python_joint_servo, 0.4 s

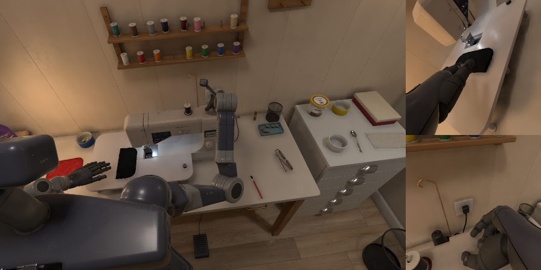R joints 63 62 -34 88 52 -87 43, 554 -435 1071, 35 46 -82, 78 -62 -1, 16, tips 15 25 124, 15 69 125, 6 43 74, -10 40 66, -21 39 59. L joints 34 -11 -25 128 30 -87 -49, 363 123 842, 15 -7 -99, -70 70 -15, 29, tips 56 -104 74, 27 -144 97, 4 -153 101, -18 -145 98, -40 -123 85. Torso joints 543. Base. Camera -173 -343 1749, 64 -5 -77, -12 -99 -4
right.servo_j([1.108, 1.086, -0.590, 1.533, 0.914, -1.527, 0.754])
right.gripper.move(0.016)
right.move_thumb(0.015, 0.025, 0.124)
right.move_index(0.015, 0.069, 0.125)
right.move_middle(0.006, 0.043, 0.074)
right.move_ring(-0.010, 0.040, 0.066)
right.move_little(-0.021, 0.039, 0.059)
left.servo_j([0.596, -0.197, -0.443, 2.236, 0.520, -1.513, -0.862])
left.gripper.move(0.029)
left.move_thumb(0.056, -0.104, 0.074)
left.move_index(0.027, -0.144, 0.097)
left.move_middle(0.004, -0.153, 0.101)
left.move_ring(-0.018, -0.145, 0.098)
left.move_little(-0.040, -0.123, 0.085)
torso.move(0.543)
base.move(0.000, 0.000, 0.000)

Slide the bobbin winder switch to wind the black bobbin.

right.servo_j([1.097, 1.083, -0.624, 1.581, 0.903, -1.537, 0.819])
right.move_thumb(0.016, 0.026, 0.124)
right.move_middle(0.006, 0.044, 0.074)
left.servo_j([0.596, -0.197, -0.443, 2.236, 0.519, -1.512, -0.861])
left.move_index(0.027, -0.143, 0.098)
left.move_little(-0.040, -0.122, 0.085)
base.move(0.000, 0.000, -0.001)
